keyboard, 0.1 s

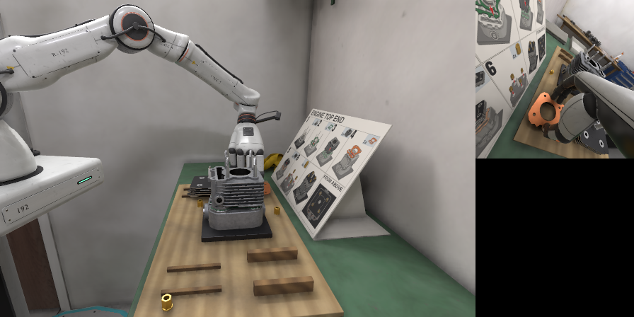R 51 302 771, 0 100 -1, -1 -1 -100, 67, tips 22 24 176, 33 112 178, 9 112 177, -14 59 86, -31 57 78. Base. Camera 1144, 0 28 96, 100 1 0

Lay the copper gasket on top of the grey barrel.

> r3 x8 thumb 0 2 0 index 0 -1 0 middle 0 -1 0
